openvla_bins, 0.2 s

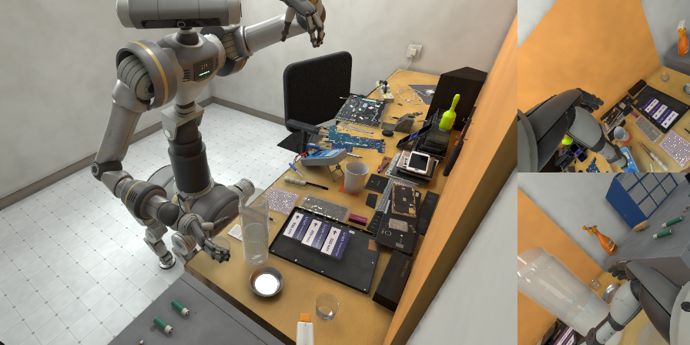R -82 172 833, 100 -1 7, 6 61 -79, 81, tips 13 -22 96, 18 101 97, 3 102 98, -10 102 95, -24 98 78. L 107 -349 796, 2 79 61, -80 -35 48, 81, tips 13 10 103, 18 -89 104, 3 -89 105, -11 -90 102, -24 -88 86. Camera 744, -2 -79 -61

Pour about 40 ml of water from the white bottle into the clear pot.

131 128 128 128 128 128 255 128 128 128 128 128 128 128 128 128 128 128 128 128 128 128 128 128 128 128 128 128 255 128 128 128 128 128 128 128 128 128 128 128 128 128 128 128
